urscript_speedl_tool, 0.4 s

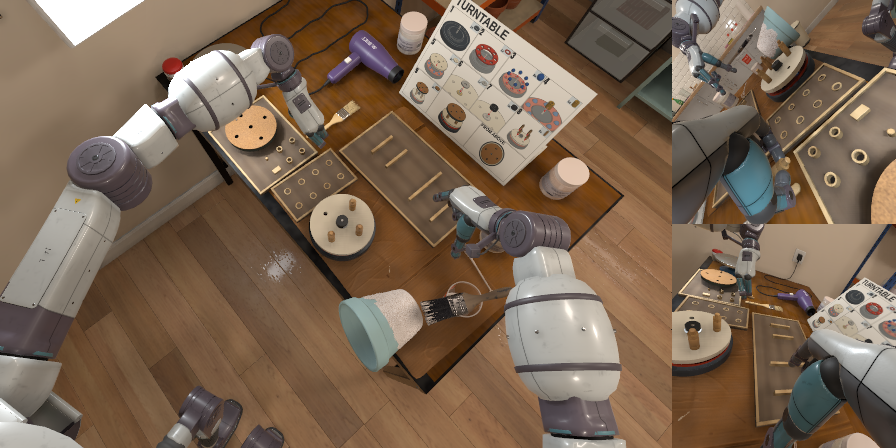R 252 828 298, -17 98 -4, -21 0 98, 85, tips 21 -14 152, 21 130 153, 9 54 93. L -71 906 594, 17 98 12, -59 0 81, 4, tips 24 -40 133, 27 -73 136, 9 -55 82. Base. Camera 1695, -1 94 34, 100 1 0

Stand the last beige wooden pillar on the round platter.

speedl(in_tool([0.000, 0.000, 0.000, 0.00, 0.00, 0.00]), a=5) # right
rq_move(73) # right
set_thumb([0.000, 0.000, 0.000]) # right
set_index([0.000, 0.000, 0.000]) # right
set_middle([0.000, 0.000, 0.000]) # right
speedl(in_tool([-0.004, -0.006, -0.025, 0.04, 0.04, -0.07]), a=5) # left
rq_move(255) # left
set_thumb([0.000, 0.000, 0.000]) # left
set_index([0.000, 0.000, 0.000]) # left
set_middle([0.000, 0.000, 0.000]) # left
set_base([0.000, 0.000, 0.000])
